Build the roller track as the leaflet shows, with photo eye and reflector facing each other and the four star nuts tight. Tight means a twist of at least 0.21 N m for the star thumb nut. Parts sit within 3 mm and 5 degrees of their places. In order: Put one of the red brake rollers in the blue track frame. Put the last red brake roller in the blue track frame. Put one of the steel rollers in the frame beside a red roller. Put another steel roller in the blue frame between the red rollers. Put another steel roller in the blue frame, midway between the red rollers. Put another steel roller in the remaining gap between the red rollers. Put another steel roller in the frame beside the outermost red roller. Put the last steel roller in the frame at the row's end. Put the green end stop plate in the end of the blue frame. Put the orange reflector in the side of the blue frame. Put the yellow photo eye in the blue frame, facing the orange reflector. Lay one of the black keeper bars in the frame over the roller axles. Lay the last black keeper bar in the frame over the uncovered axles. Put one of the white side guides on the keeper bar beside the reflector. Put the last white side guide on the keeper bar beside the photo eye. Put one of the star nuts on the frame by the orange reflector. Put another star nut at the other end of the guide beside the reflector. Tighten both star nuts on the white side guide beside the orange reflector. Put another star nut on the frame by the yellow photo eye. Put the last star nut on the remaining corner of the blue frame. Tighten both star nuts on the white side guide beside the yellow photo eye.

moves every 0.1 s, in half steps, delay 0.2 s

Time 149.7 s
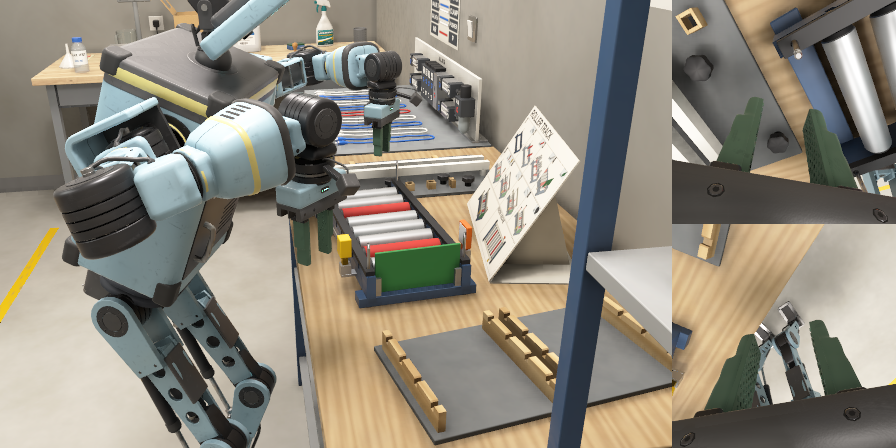C524 R488615483500600499439500421041e427576438 L528633663499600500454499411034e478588719

L539500602502464499500
L539500602500464500500
L539502602500464500500
L537510601502464499500
L536524595502466499500
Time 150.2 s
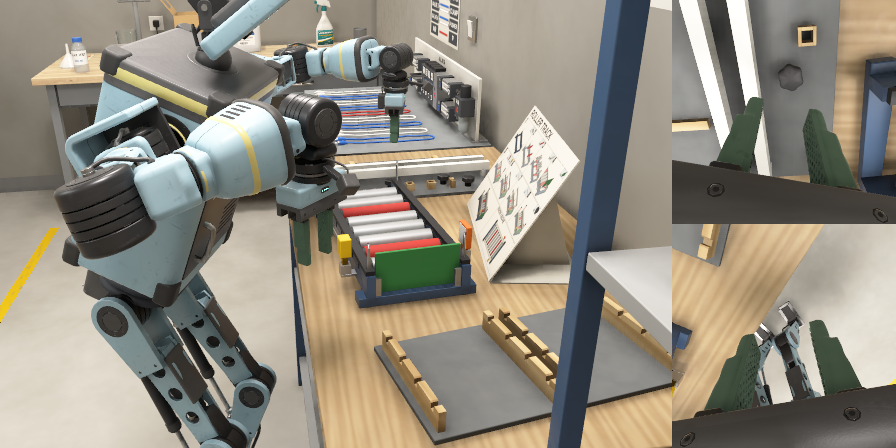C524 R488615483500600499439500421041e427576438 L538633691499600499488499401034e469587723

L529546575502472499500
L521566555502480499500
L511560528
L504542507
L501520497
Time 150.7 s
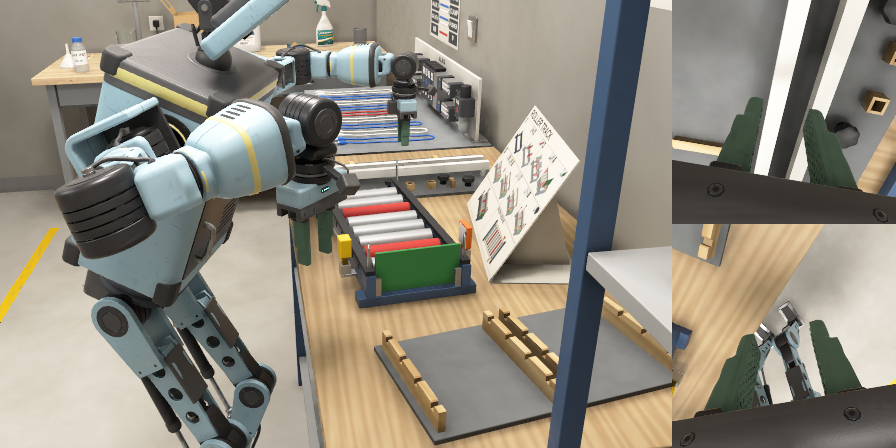C524 R488615483500600499439500421041e427576438 L546644712499600500513500401034e470588723

L501506497
hold
hold
L500518500
L500536500500498500500
L500548500
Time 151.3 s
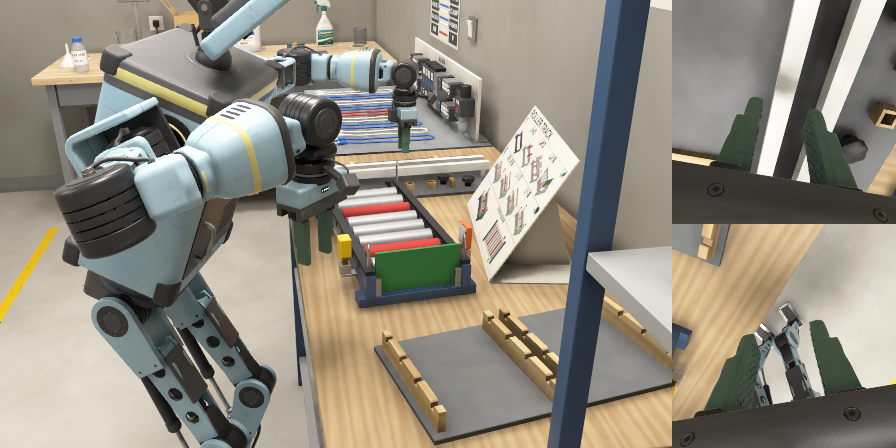C524 R488615483500600499439500421041e427576438 L546648712499600500513500401034e470588722

L500552500
L500544500
L498530501
L500514500
L500504500
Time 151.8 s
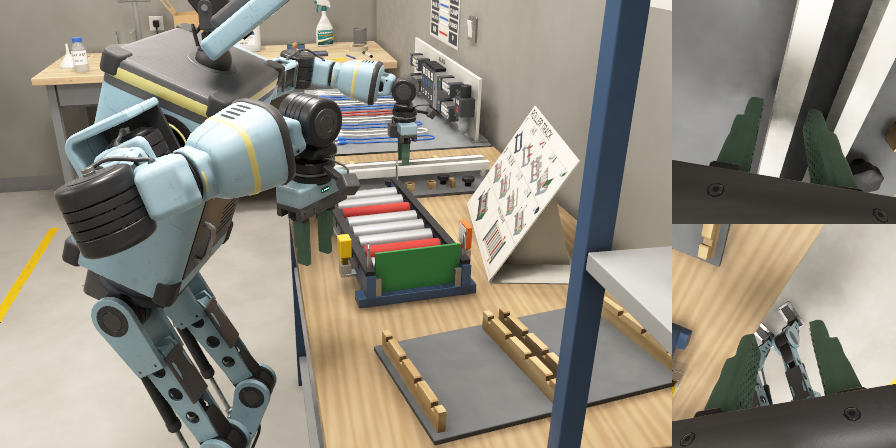C524 R488615483500600499439500421041e427576438 L546660712499600500514500401034e471590722

hold
L500500500500500500476
hold
hold
hold
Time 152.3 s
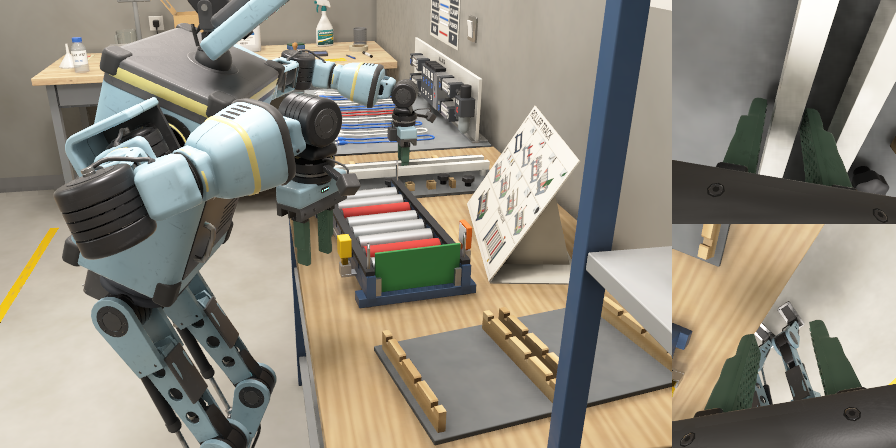C524 R488615483500600499439500421041e427576438 L546662712499600500514500401021e471590722

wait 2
L500478500
L500452500
L500422500
L500402500
L500394500
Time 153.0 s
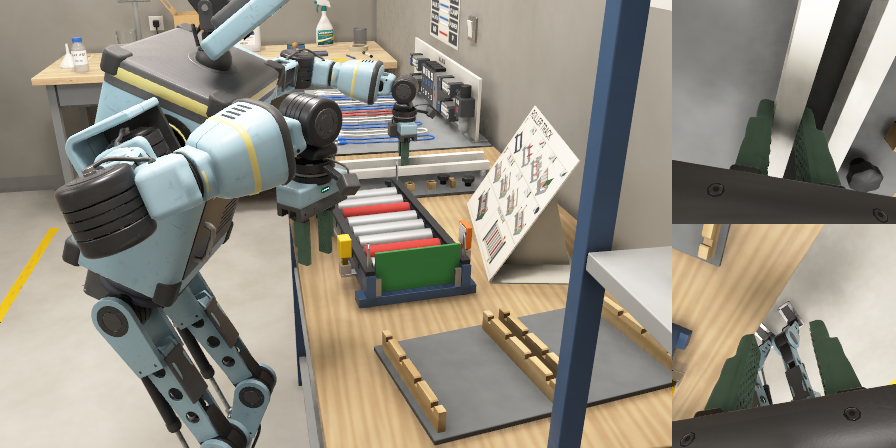C524 R489615483500600499439500421041e427576438 L546657712499600500514500401018e471590722

L499398494500502500500
L495410471500512500500
L489428447500524500500
L484458429500532500500
L481484419500534500500
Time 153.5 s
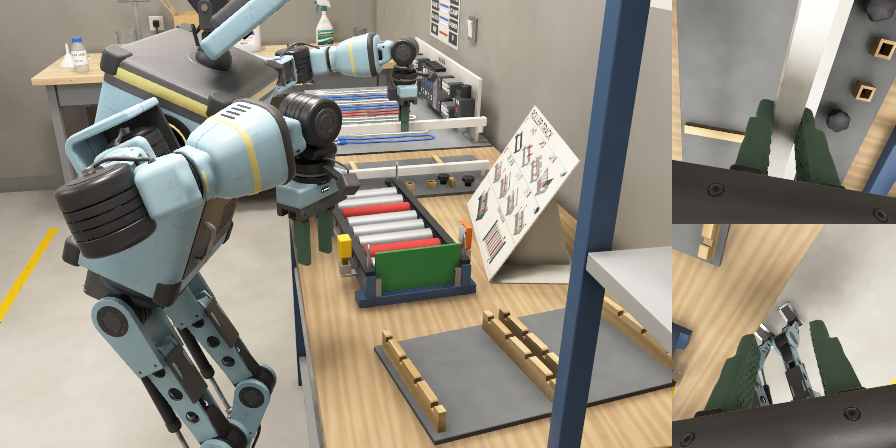C524 R488615483500600499439500421041e427576438 L545630709499600500510500401018e470587722

L482496417500536500500
L483498414498536501500
L486498412498536501500
L490498410500536500500
L494498405500536500500e545504482
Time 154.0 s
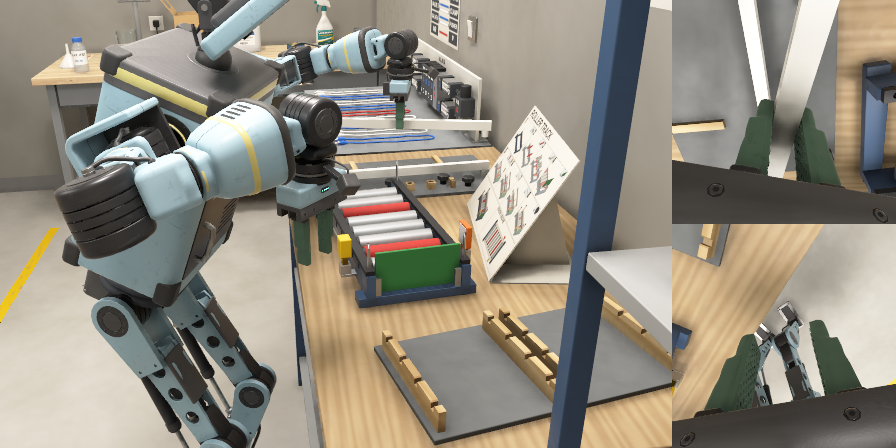C524 R488615483500600499439500421041e427576438 L541625688500600500478500403018e473587721

L498498403498536501500
L501496402498536501500
L504500398500536500500
L507502396500536500500
L510502397500536500500
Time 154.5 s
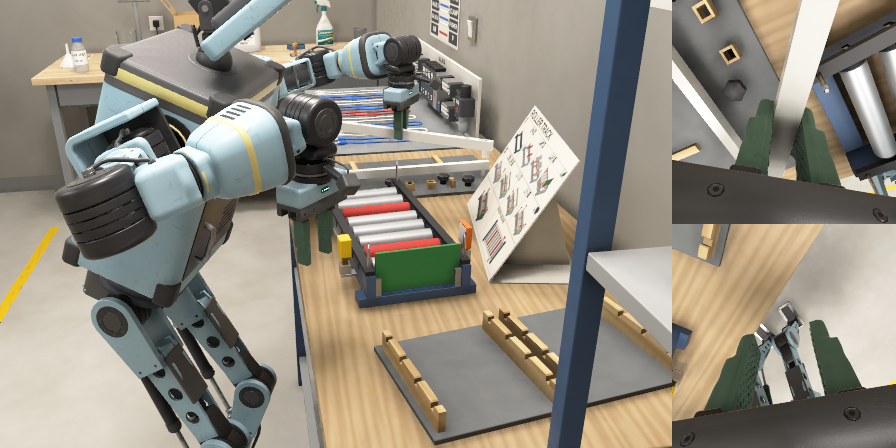C524 R488615483500600499439500421041e427576438 L539624662499600500446500416018e487589715

L511500398500536500500
L512500400498536501500e566496432
L514500401498536501500e558484434
L515500403499536498500e554478432
L515502403499536498500e549478430
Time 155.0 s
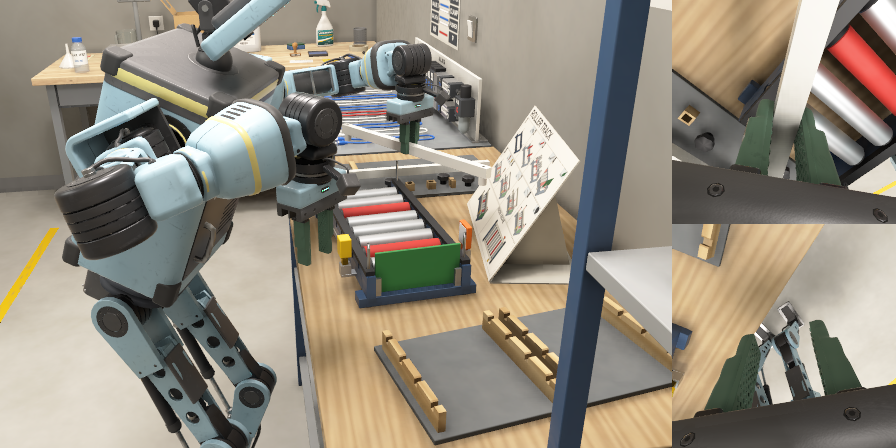C524 R488615483500600499439500421041e427576438 L541625633499600501420500440018e507592698

L516500405500536500500e546486425
L517500411500534500500e540494423
L513506420500530500500e532502430
L509510445499520498500e519504455
L504518473499510498500e507508480
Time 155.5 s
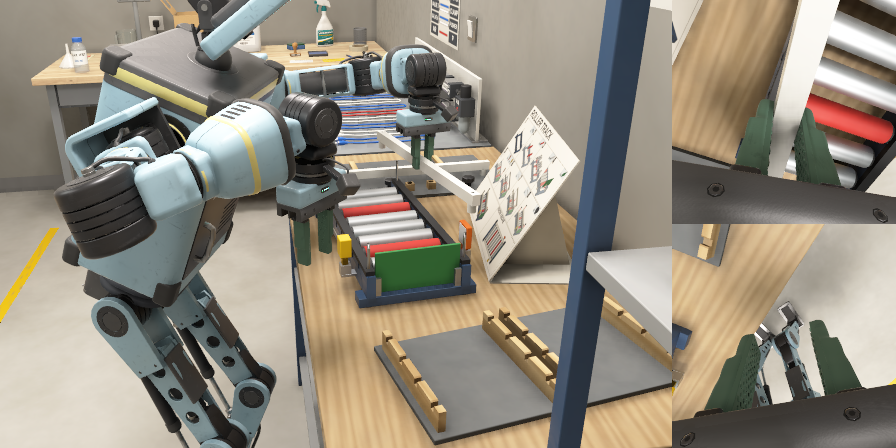C524 R488615483500600499439500421041e427576438 L546626607499600501404499471018e520587678

L502512492
hold
L500502500
hold
L498500501
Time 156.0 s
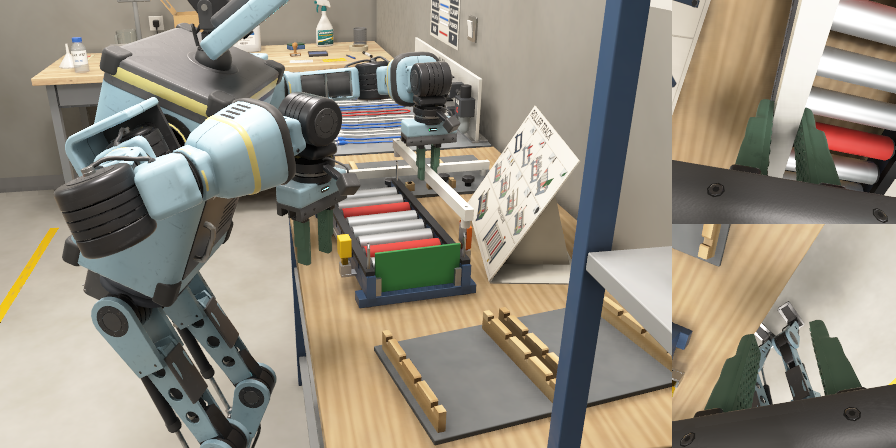C524 R488615483500600499439500421041e427576438 L547628599500600501402500480018e523588671

L498508501
L498516501
L500520500
L500516500
L500508500
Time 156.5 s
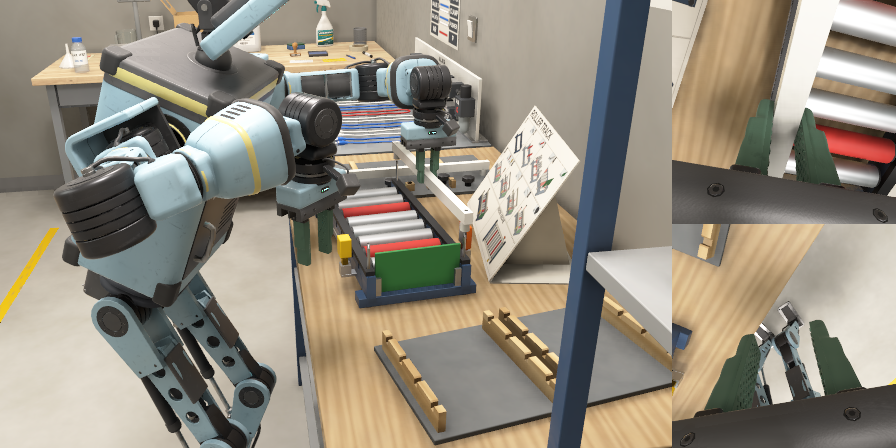C524 R488615483500600499439500421041e427576438 L547631599500600501402500480018e523590671

L500502500
hold
hold
L500512500
L500528500
L500540500
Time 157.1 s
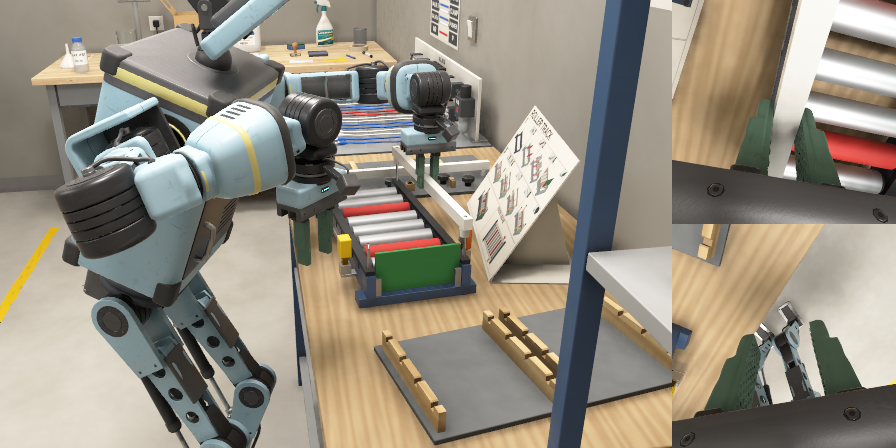C524 R488615483500600499439500421041e427576438 L547633599500600501402500480018e523591671

L500542500
L500536500
L500522500
L500510500
hold
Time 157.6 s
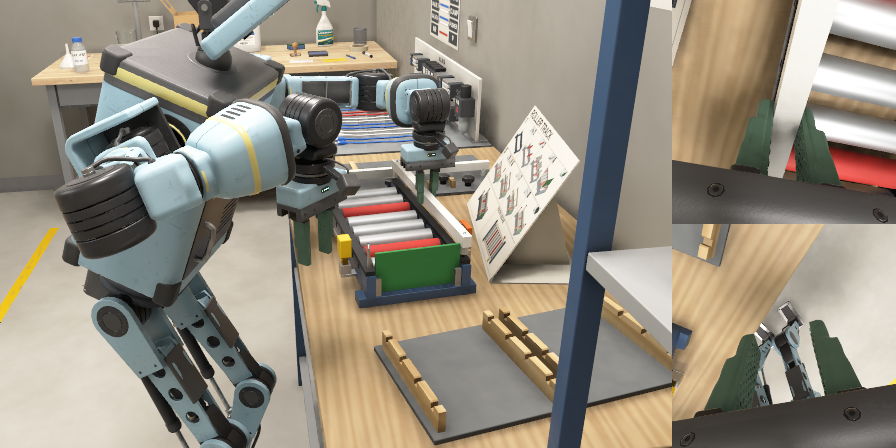C524 R488615483500600499439500421041e427576438 L547643599500600501402500480018e522596672

hold
L498500501500500500510
hold
L500500500
hold
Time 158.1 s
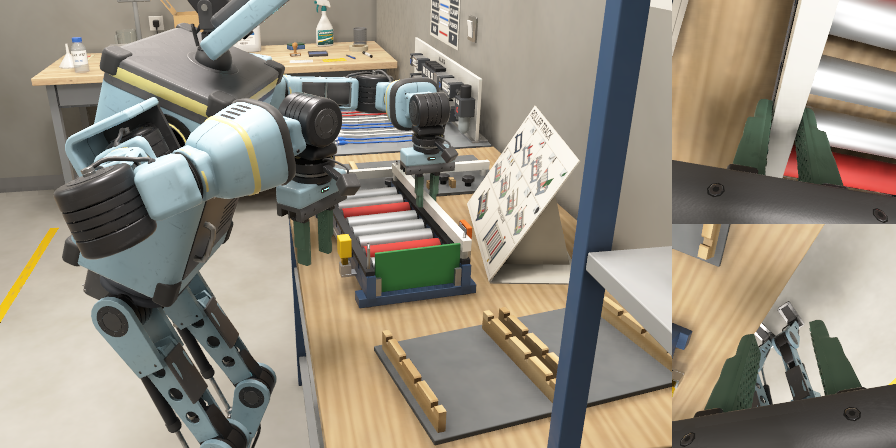C524 R488615483500600499439500421041e427576438 L547644599500600501402500480027e522597672

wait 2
L500476500
L500452504500498500500
L501446531500488500500e493470524
L499456562500474500505e480474552
L500474580500466500500e470486566
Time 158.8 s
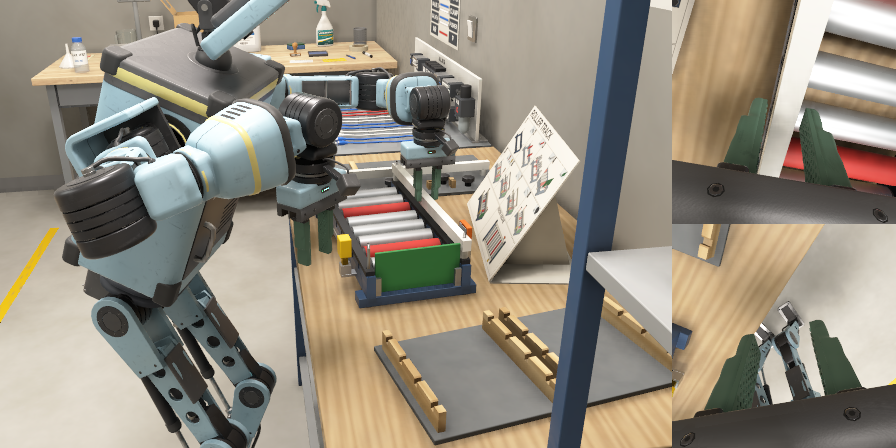C524 R488615483500600499439500421041e427576438 L547639600500600501402500480028e522594672

L501492586500464500500e464496567
L499500587500462500500e459500568
L499500587500462500500e457498564
L499500587501462502500e456498561
L500498589500462500500
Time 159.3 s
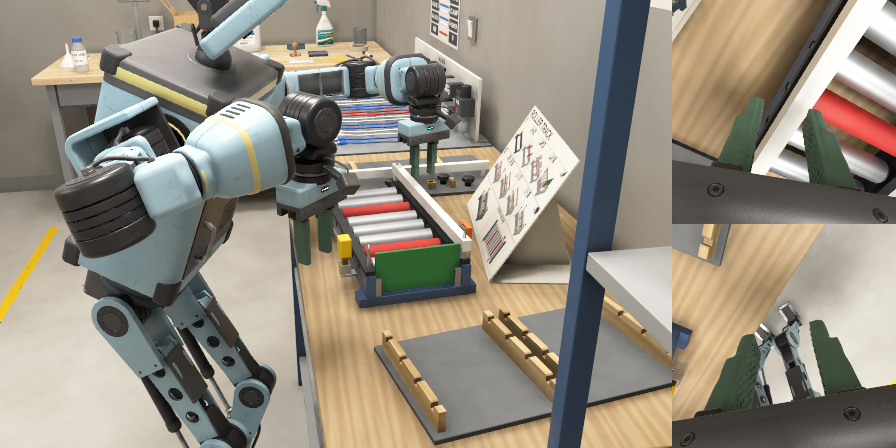C524 R488615483500600499439500421041e427576438 L547633620500600500413500451033e514591689

L500500589500462500500
L499502587500464500500
L499502587501464502500
L500500589500462500500
L502498588500462500500
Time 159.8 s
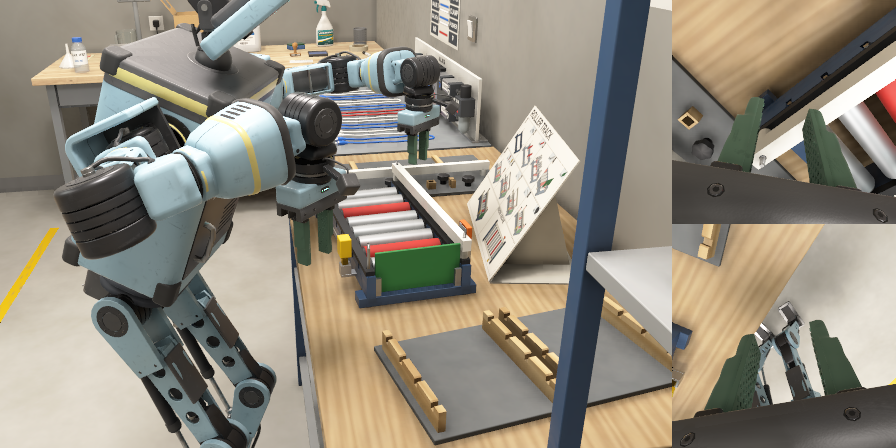C524 R488615483500600499439500421041e427576438 L547633645500600500436500423033e500590705

L501500586500462500500
L499502587500462500500
L500500589502462499500
L500500589502462499500
L499502587500464500500
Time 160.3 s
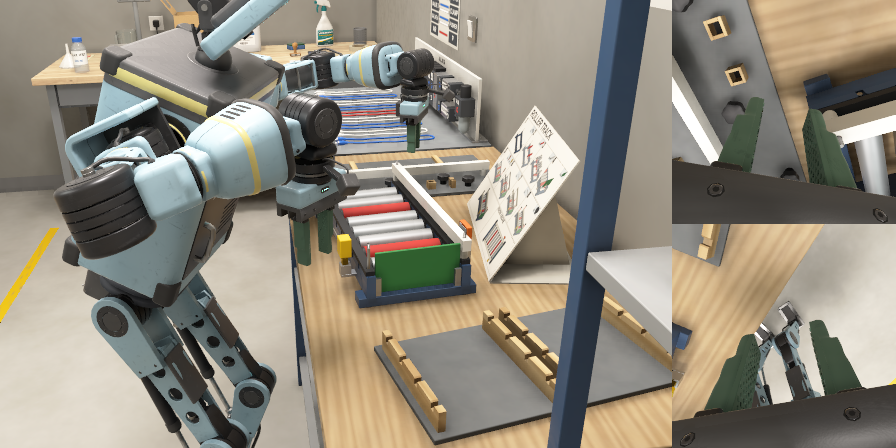C524 R488615483500600499439500421041e427576438 L547633669500600500467500405033e486590715

L499510587501464502500
L500522584501464502500
L501546572500468500500
L500564555500476500500
L500558530502488499500
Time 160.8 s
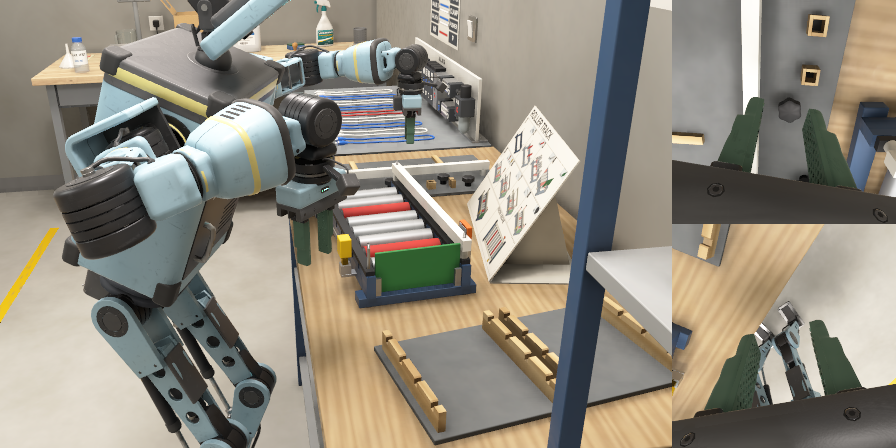C524 R488615483500600499439500421041e427576438 L548636693499600500502500400033e476589720

L500540509
L500520500
hold
hold
L500518500
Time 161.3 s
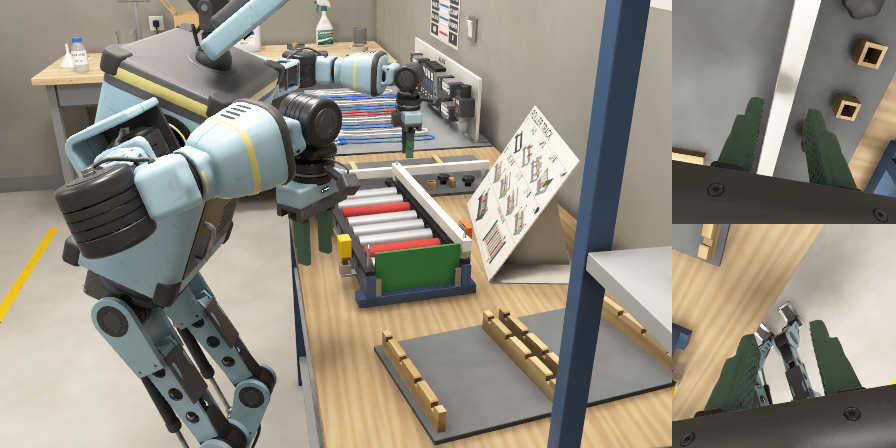C524 R488615483500600499439500421041e427576438 L548648700499600500513500401033e473590721

L500536500
L500548500
L500552500
L499544498
L500530500
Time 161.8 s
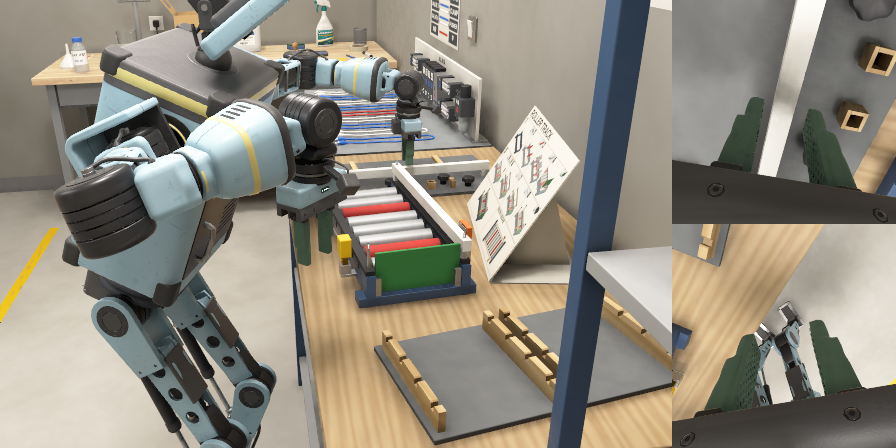C524 R488615483500600499439500421041e427576438 L548655700499600500513501401033e474590721

L500516500
hold
hold
L500500500500498500476
hold
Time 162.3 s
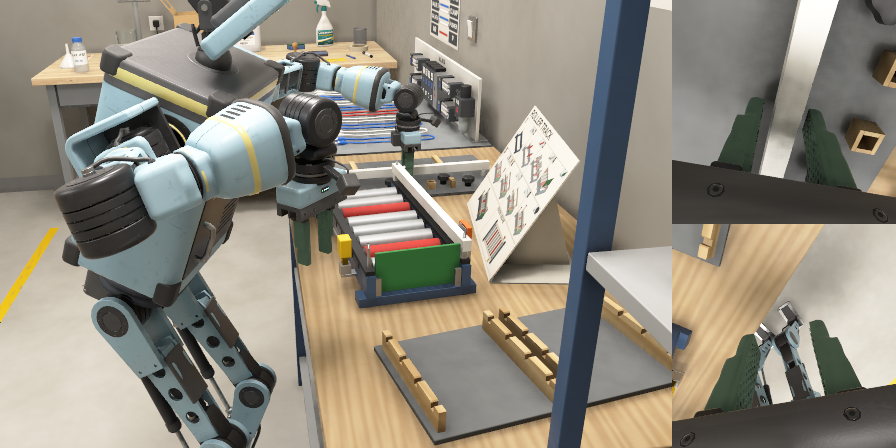C524 R488615483500600499439500421041e427576438 L547662700499600500513500401033e475592721

hold
hold
hold
hold
L500476500
L500450500
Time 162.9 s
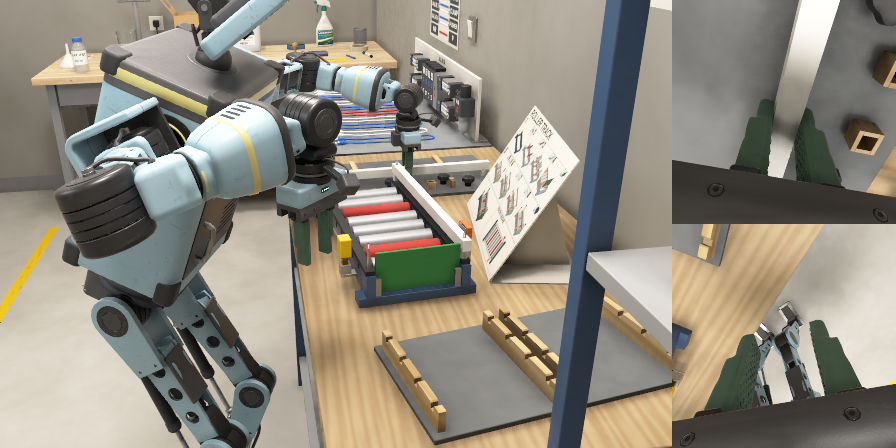C524 R488615483500600499439500421041e427576438 L547662700499600500514500401018e475592721

L500422500
L500402500
L500394500
L499396494500504500500
L488412470500512500500
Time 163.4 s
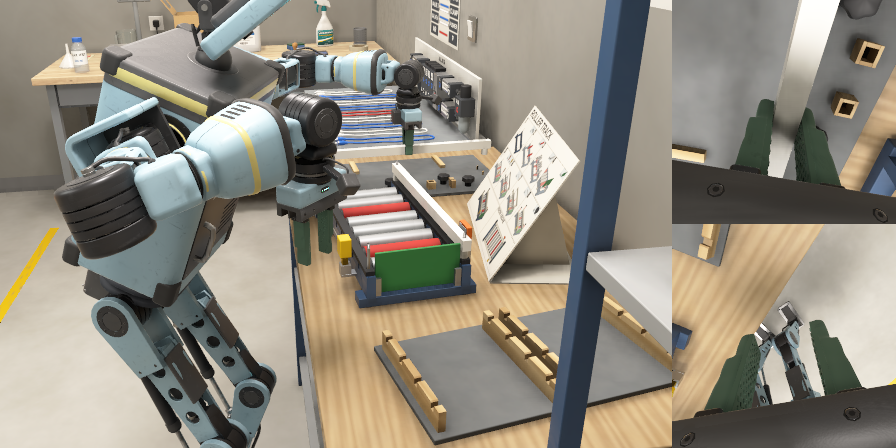C524 R488615483500600499439500421041e427576438 L547643700500600500514500401018e473589721

L477432444500522500500
L468462424500530500500
L463486411500534500500
L460498406498536501500e512496498
L460500406498536501500e518496495
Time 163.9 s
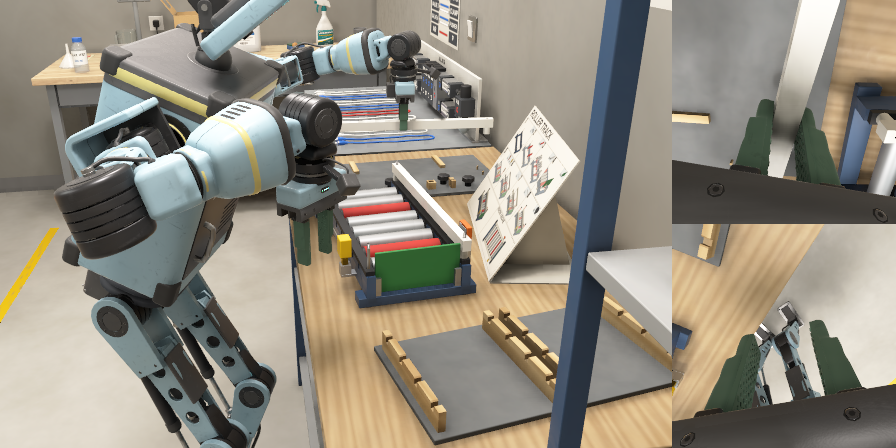C524 R488615483500600499439500421041e427576438 L542626687500600501496501400018e474588721

L462500405498536501500e527496490
L460500406498538501500
L460498406498538501500
L460500406500536500500
L460500406500536500500
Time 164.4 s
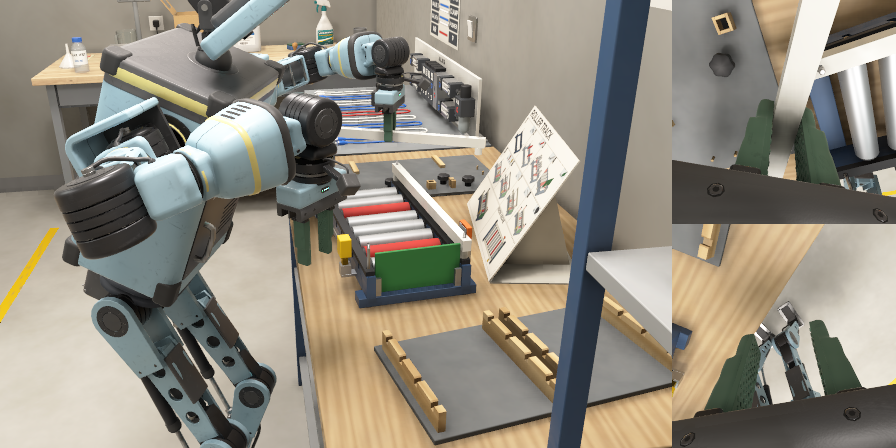C524 R488615483500600499439500421041e427576438 L531625661500600500461500408018e480587719

L460500406499536503500
L461500407499536503500
L461500407500536500500e567496448
L460498406500536500500e569492439
L460498406498536501500
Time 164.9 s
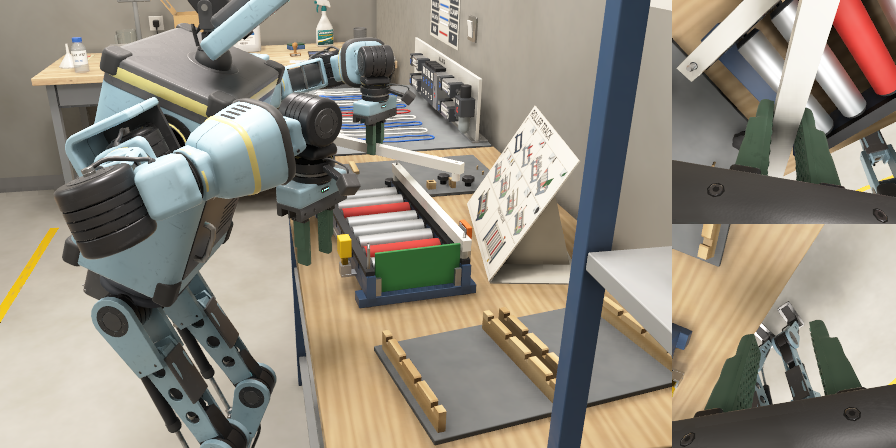C524 R488615483500600499439500421041e427576438 L520625636499600501432500427018e496588709

L461500407498538501500
L461500407498538501500
L461498407500536500500
L461498407500534500500
L463500411498534501500e543492399
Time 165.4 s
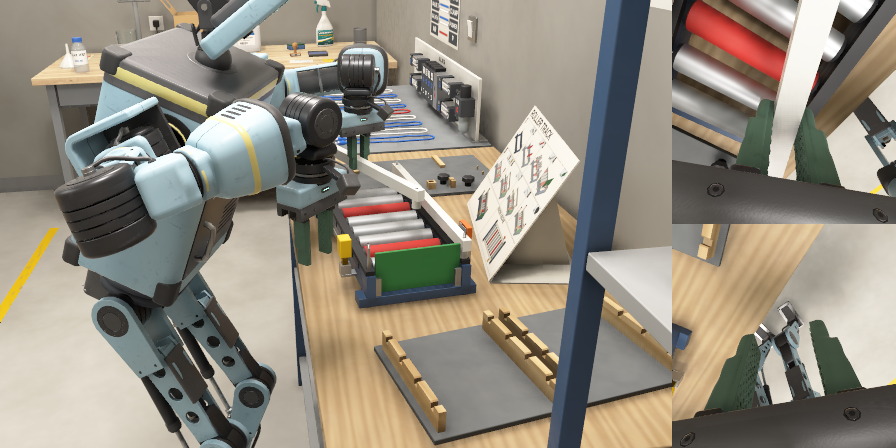C524 R488615483500600499439500421041e427576438 L509625610500600500411500455018e515587688

L466504421498532501500e532492412
L477512449500522500500
L488516474499510498500
L495514491
L499504498
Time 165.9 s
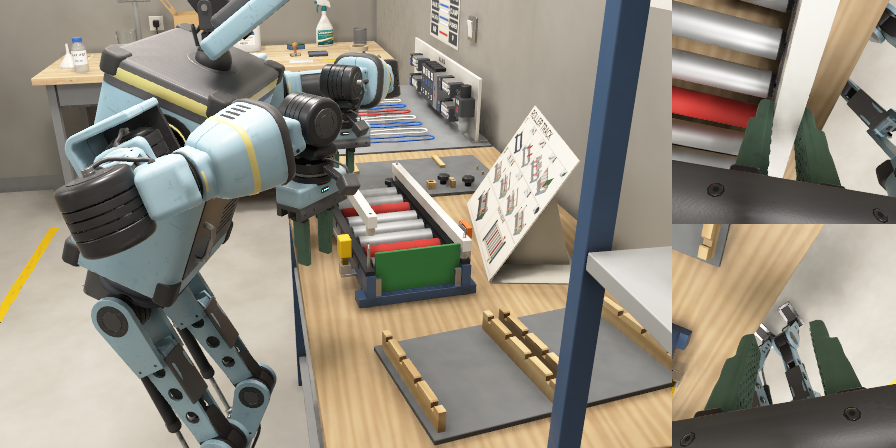C524 R488615483500600499439500421041e427576438 L500627590500600501402500480018e525586663

hold
hold
L500508500
L501518502500498500500
L501520502
L500516500
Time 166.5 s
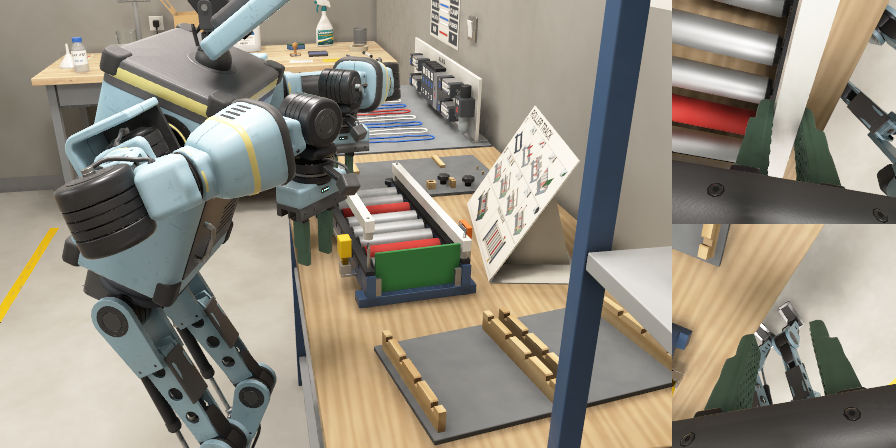C524 R488615483500600499439500421041e427576438 L500629590500600500402500480018e526588661

hold
L500502500
hold
hold
L500512500
L500528500
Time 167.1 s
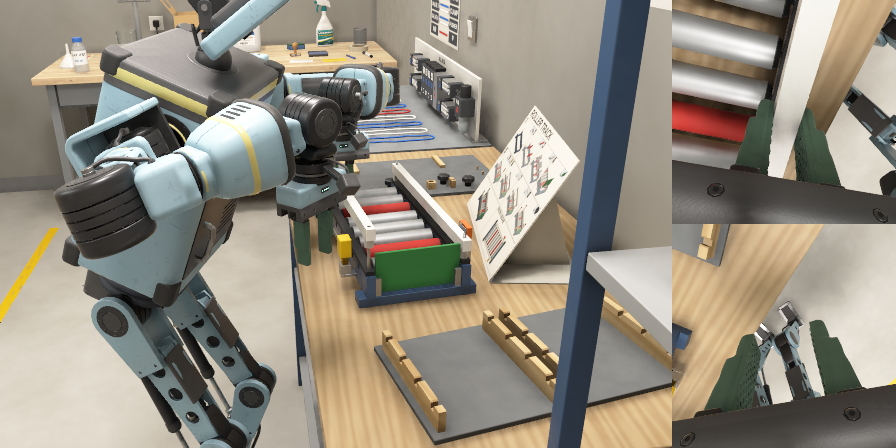C524 R488615483500600499439500421041e427576438 L500633590500600500402500480018e526590662

L500540500
L500544500
L500536500
L500522500
hold
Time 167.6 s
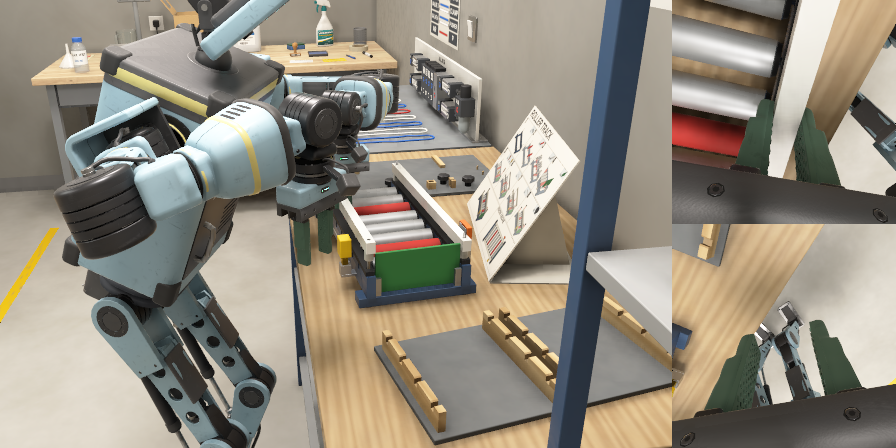C524 R488615483500600499439500421041e427576438 L500641590500600500402500480018e525595662

L500502500
hold
hold
L500500500500500500510
hold
hold
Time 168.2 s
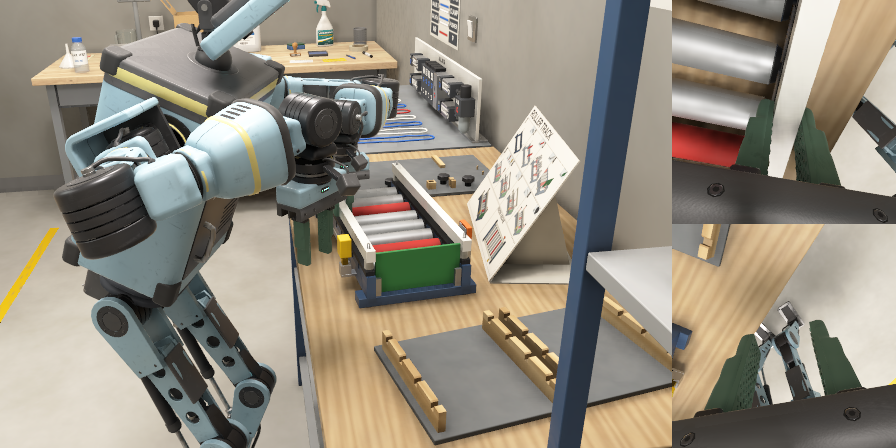C524 R488615483500600499439500421041e427576438 L500644590500600500402500480018e525597663

hold
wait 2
L501476502
L504452507
L523446526
L546454550501500502513
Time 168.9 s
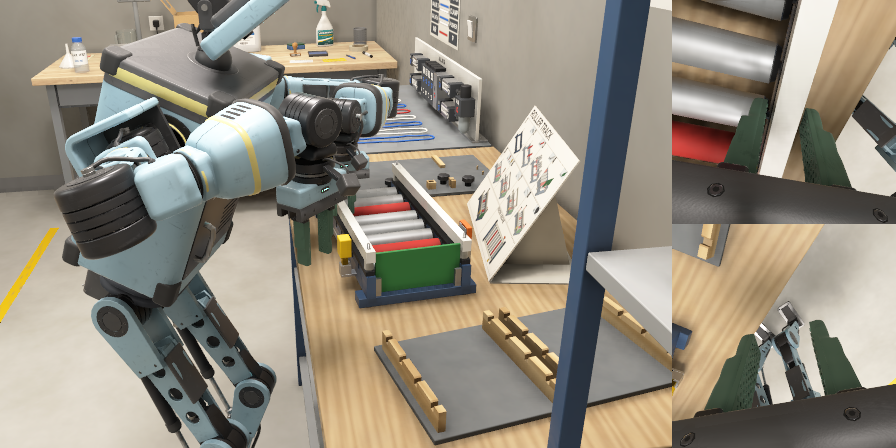C524 R488615483500600499439500421041e427576438 L500642590500600500402500480028e525596663

L563474570
L572492577
L574500581
L574500581e454494579
L574500581
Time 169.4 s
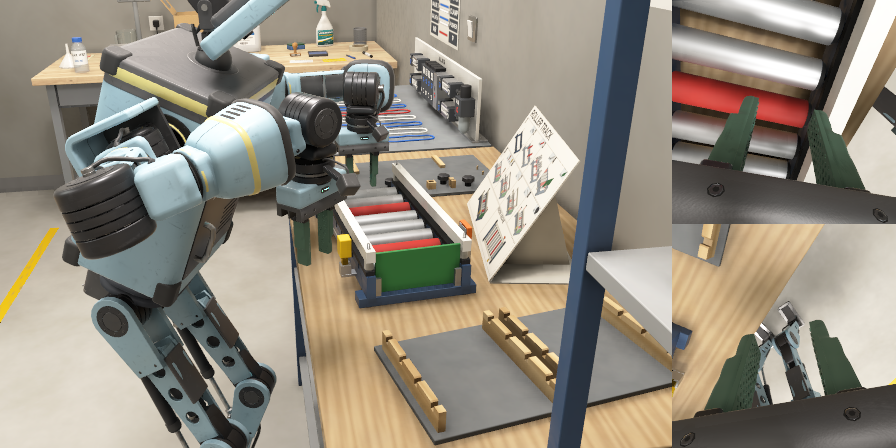C524 R488615483500600499439500421041e427576438 L513633604499600500402499480041e519591680

L574500581499502498500
L574502581
L574502581
L574500581502500499500
L574498581
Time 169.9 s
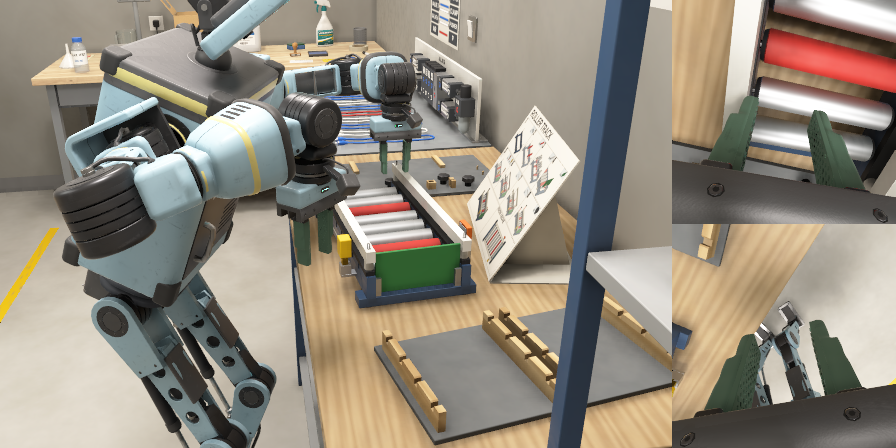C524 R488615483500600499439500421041e427576438 L534633626499600499402499481041e507591698

L574500581
L574502581e490492510
L574500581
L573498579
L573500579502502499500
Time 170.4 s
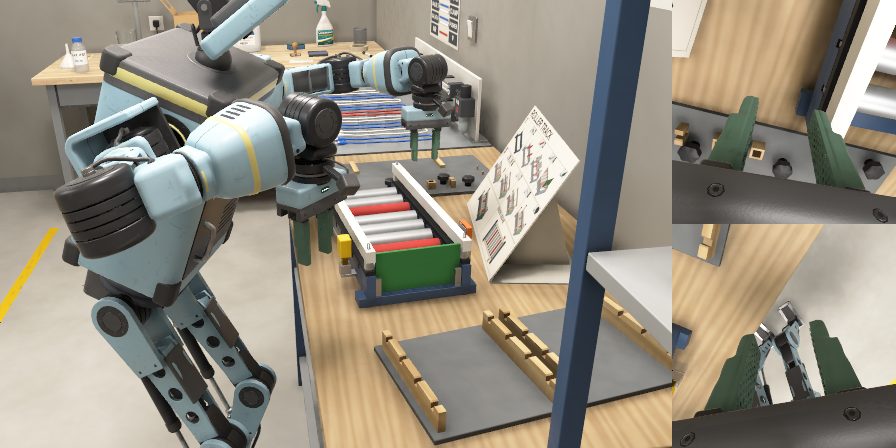C524 R488615483500600499439500421041e427576438 L554633649499600500402499481041e501591704

L575502580
L575502580
L574508578
L571524573
L564544563
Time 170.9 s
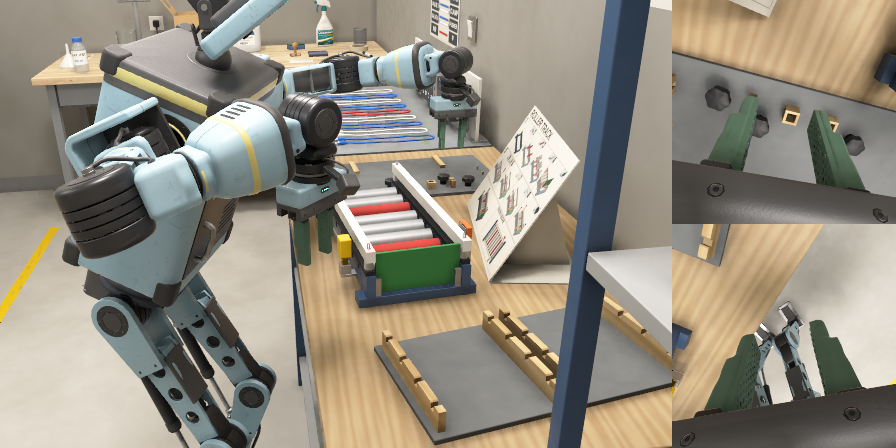C524 R488615483500600499439500421041e427576438 L574633671499600500402499481041e504590701

L545568546e524514469
L528582526e515522478
L515568510
L504544500
L501520497499500498500
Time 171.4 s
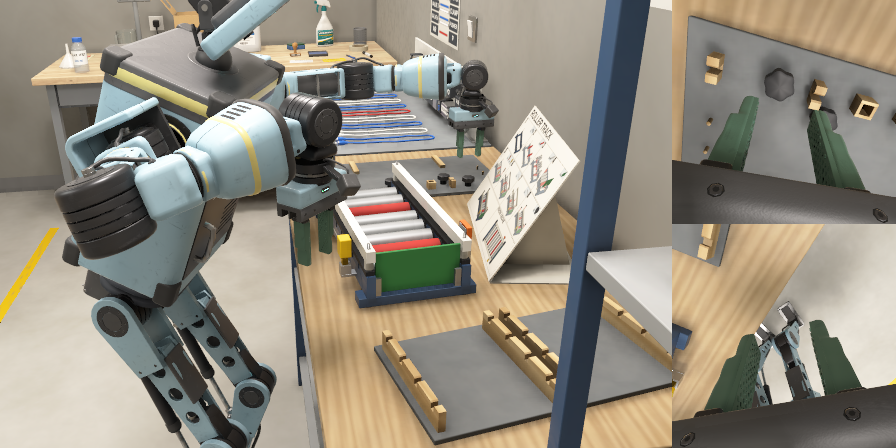C524 R488615483500600499439500421041e427576438 L588647687499600500402499481041e512594692

hold
L500500500
hold
L500504500
L500514500
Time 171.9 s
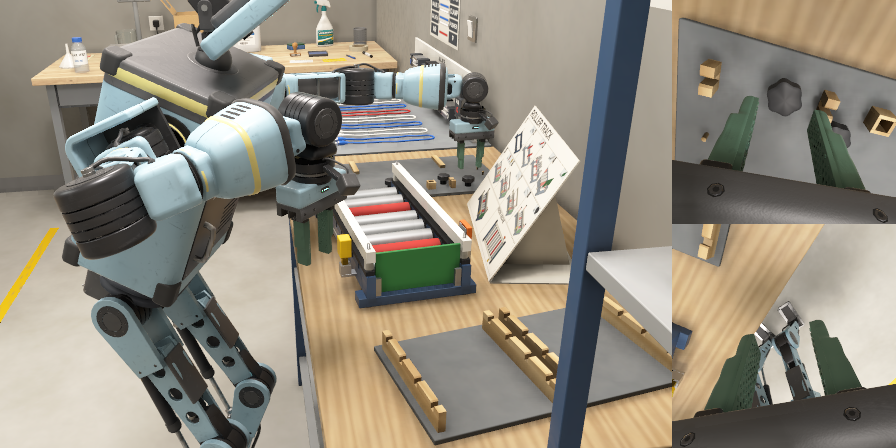C524 R488615483500600499439500421041e427576438 L589653687500600500402500482041e512596691

L500526500
L498538501
L498546501
L500538500
L499524498
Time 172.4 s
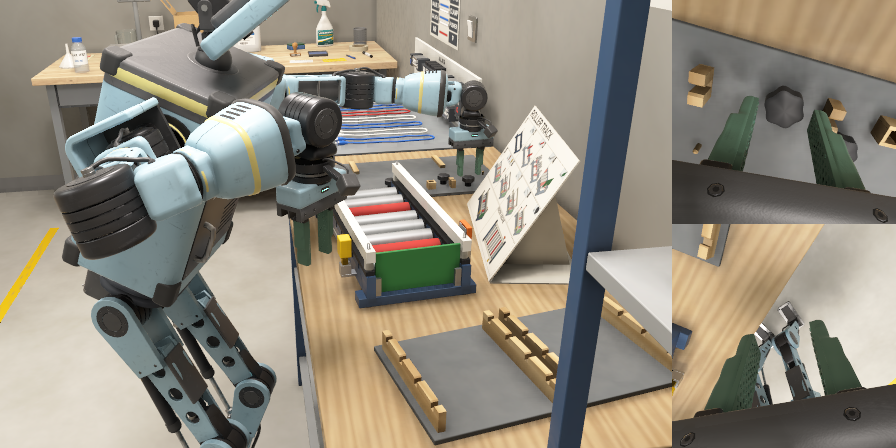C524 R488615483500600499439500421041e427576438 L588660687499600500402499482041e512598691

L499510498
hold
hold
L500500500500500500480
hold
hold
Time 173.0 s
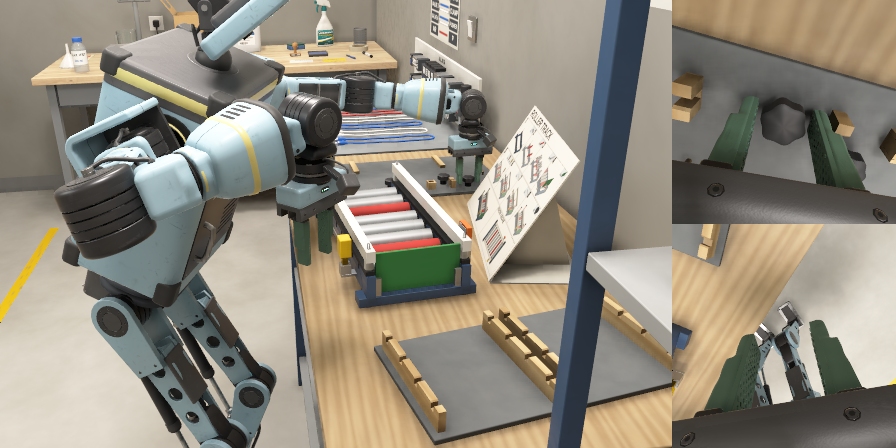C524 R488615483500600499439500421041e427576438 L588664687500600500402500482041e512601690

hold
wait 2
L500478500
L500452500
L500424500
L500406500
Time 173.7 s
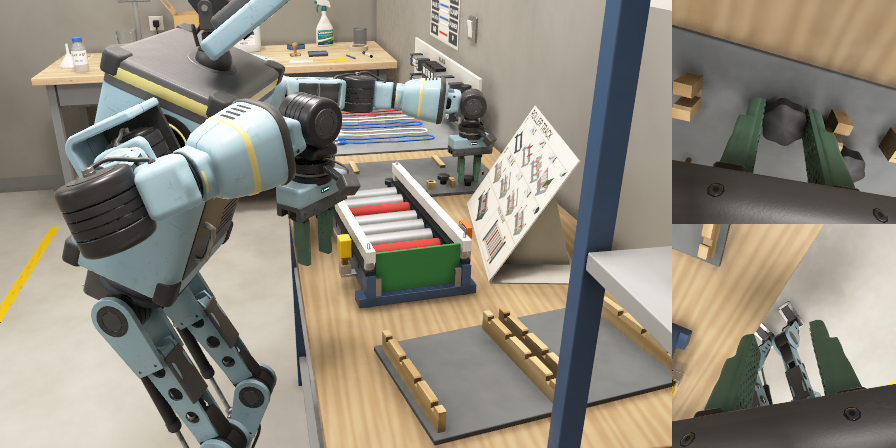C524 R488615483500600499439500421041e427576438 L588663687500600500402500482031e512600691

L501396497e501452502
L499398489e504452498
L493406467e501464497
L489422442e506470494
L485448422
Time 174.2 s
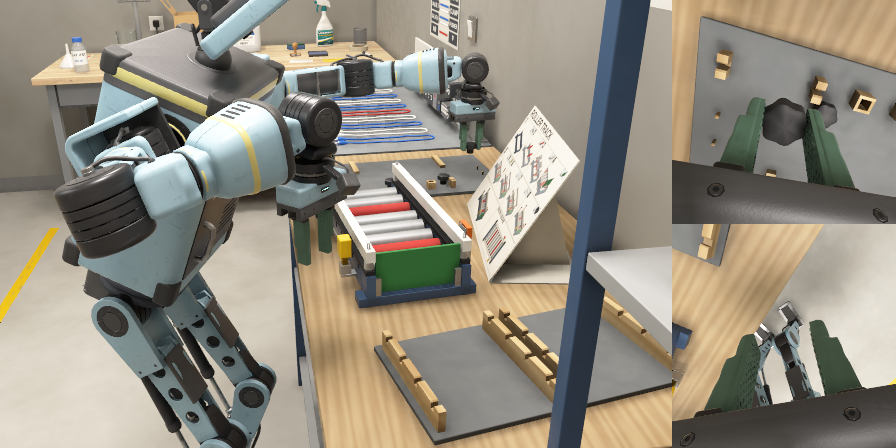C524 R488615483500600499439500421041e427576438 L588638686500600500402500481031e512590692

L481476406
L479490400
L479498398
L479500398
L478500396e517500473
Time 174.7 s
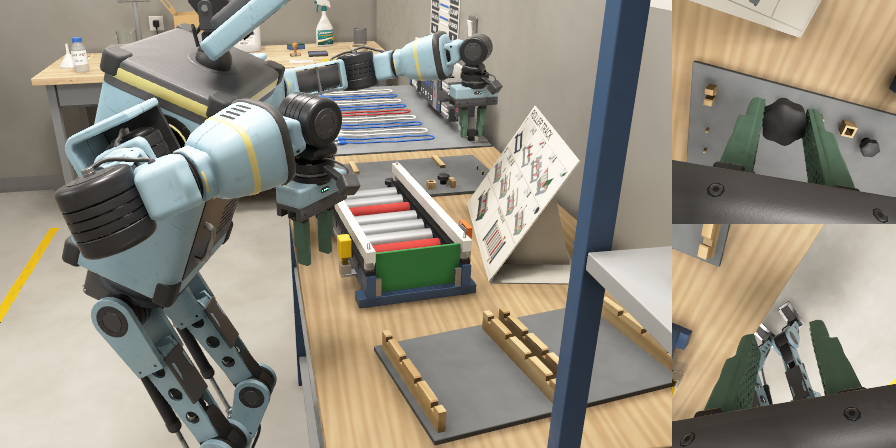C524 R488615483500600499439500421041e427576438 L584625664500600501402500481031e513586690

L478500396e520496466
L480500397
L480500397
L479500398
L479500398
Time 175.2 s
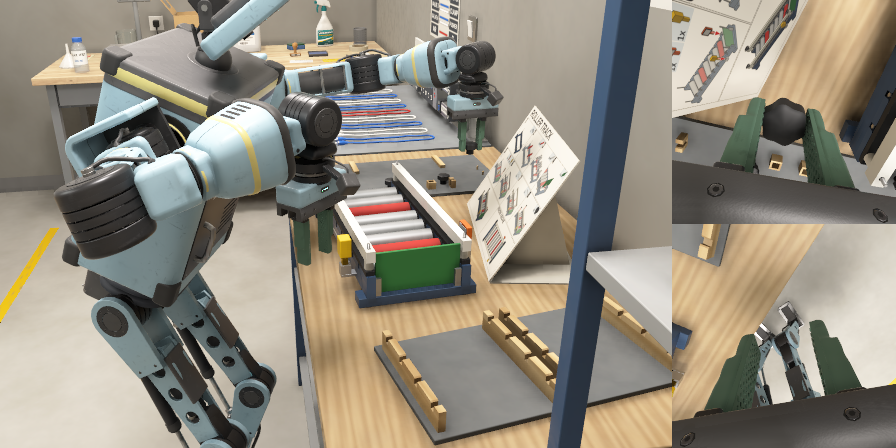C524 R488615483500600499439500421041e427576438 L578625636500600500402500481031e518587682

L479500398
L479500398e520494437
L479500398e518490433
L479500398
L479502398
